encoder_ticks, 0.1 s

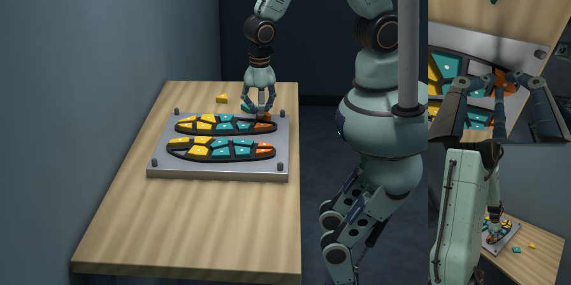R joints -24 16 129 -6 29 -131, 327 152 74, 0 0 -100, -94 33 -1, 19, tips 0 -16 144, 17 10 145, -15 8 145. Torso joints 291. Base. Camera 240 1673 784, 13 -87 -47, -99 -13 -4
1771,2235,3510,1975,2377,557,19,0,-16,144,17,10,145,-15,8,145,291,0,0,2048

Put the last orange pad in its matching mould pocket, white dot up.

1755,2238,3520,1975,2370,522,17,0,8,129,-17,-10,117,20,-8,118,291,0,0,2048
